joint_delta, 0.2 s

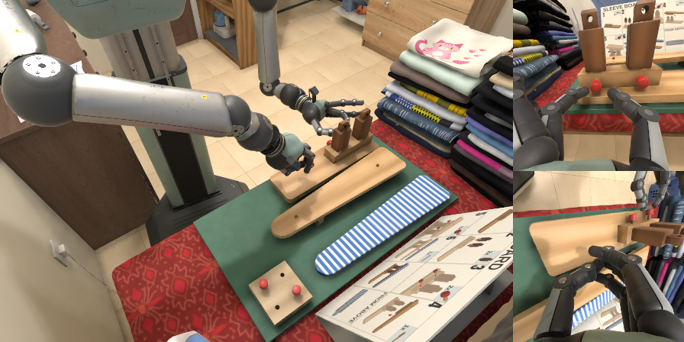R joints 72 -8 -112 74 -33 0 70, 403 274 105, -10 57 -82, -13 81 58, 0, tips 0 -1 142, 23 -5 142, 0 10 147, -23 -5 142. L joints -38 31 -23 74 64 31 138, 290 479 49, 97 25 0, 24 -95 -19, 26, tips 0 23 144, 23 -102 129, 0 -21 146, -23 -99 132. Torso joints 826. Camera 868 -22 730, -61 22 -76, 41 91 -6

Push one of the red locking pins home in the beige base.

R469453491433508503487500t500513492i500500500m500484494r500500500 L500500500501500500500500t500499500i500500500m500500500r500496496
